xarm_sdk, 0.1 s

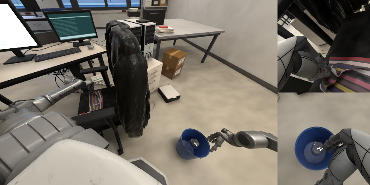R 540 -272 477, -44 27 -86, 88 -7 -47, 91, tips 10 -3 134, 25 105 136, 7 105 136, -11 105 132. L 433 777 533, 3 6 -100, -98 -20 -4, 0, tips 17 -44 135, 25 -52 135, 7 -51 136, -11 -52 131. Camera 122 44 1178, 59 37 -72, 53 -85 0
right.set_servo_cartesian([540.0, -271.7, 477.4, -151.2, -11.6, 78.9])
right.set_gripper_position(746)
right.move_thumb(9.9, -2.5, 134.0)
right.move_index(24.9, 104.8, 135.6)
right.move_middle(6.7, 104.6, 135.6)
right.move_ring(-11.3, 105.0, 131.5)
left.set_servo_cartesian([433.2, 777.5, 532.7, -177.8, 3.0, -78.3])
left.set_gripper_position(0)
left.move_thumb(17.4, -44.5, 135.5)
left.move_index(24.5, -52.0, 134.9)
left.move_middle(6.5, -50.9, 135.6)
left.move_ring(-11.0, -51.7, 131.3)

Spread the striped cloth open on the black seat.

right.set_servo_cartesian([539.8, -271.9, 477.5, -151.2, -11.6, 78.9])
right.set_gripper_position(750)
right.move_thumb(9.5, -2.5, 134.0)
right.move_index(25.3, 105.0, 135.6)
right.move_middle(6.7, 104.5, 135.6)
right.move_ring(-11.3, 104.7, 131.4)
left.set_servo_cartesian([446.9, 780.1, 528.2, -180.9, 2.6, -71.6])
left.move_thumb(20.0, -65.4, 127.5)
left.move_index(21.9, -42.2, 130.7)
left.move_middle(6.1, -46.1, 132.9)
left.move_ring(-11.0, -52.4, 131.3)
